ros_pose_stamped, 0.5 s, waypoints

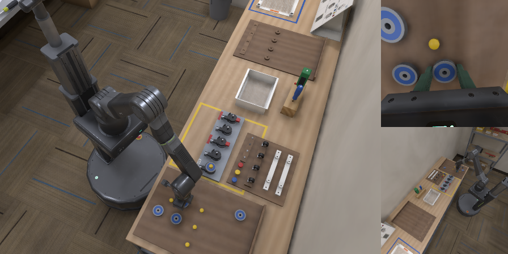R 582 -78 802, 0 1 -100, -27 96 1, 49. Base. Camera 865 -378 2189, -32 39 -86, 77 64 0
pose: {position: {x: 0.5821, y: -0.0783, z: 0.8016}, orientation: {x: -0.139, y: 0.990, z: 0.004, w: 0.000}}
gripper: {position: 0.0489}
base: {forward: 0.0000, left: 0.0000, turn_left: 0.000}

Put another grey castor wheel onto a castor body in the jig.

pose: {position: {x: 0.5739, y: -0.0502, z: 0.8649}, orientation: {x: -0.139, y: 0.990, z: 0.003, w: 0.001}}
gripper: {position: 0.0359}
